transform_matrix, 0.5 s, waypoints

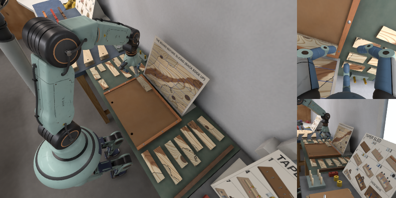R 388 233 60, 0 5 -100, 2 100 5, 58, tips 0 -37 139, 32 19 138, -32 19 138. Base. Camera 208 -352 693, 23 49 -84, 90 -44 0
matrix: -1.000 0.024 -0.001 0.388 0.024 0.998 0.049 0.233 0.002 0.049 -0.999 0.060; gripper: 0.058; thumb: 0.000 -0.037 0.139; index: 0.032 0.019 0.138; middle: -0.032 0.019 0.138
base: 0.000 0.000 0.000

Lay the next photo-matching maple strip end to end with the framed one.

matrix: -0.598 -0.801 -0.003 0.379 -0.801 0.598 -0.005 0.267 0.006 0.000 -1.000 0.060; thumb: 0.000 -0.037 0.138
